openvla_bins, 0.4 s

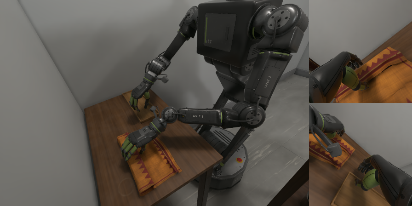R -67 26 758, 2 84 54, -84 31 -44, 28, tips 15 25 124, 21 68 125, 4 68 125, -13 69 121, -27 71 109. L -93 208 606, -31 89 34, 84 9 53, 57, tips 15 -5 124, 21 -77 126, 4 -76 125, -12 -76 121, -27 -88 109. Base. Camera 549, -14 -79 -60

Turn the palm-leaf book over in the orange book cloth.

128 128 128 128 128 128 74 128 128 128 128 128 128 128 128 128 128 128 128 128 128 128 129 126 127 140 139 112 166 128 129 129 128 128 128 128 128 128 128 128 128 128 129 129 128 128 128
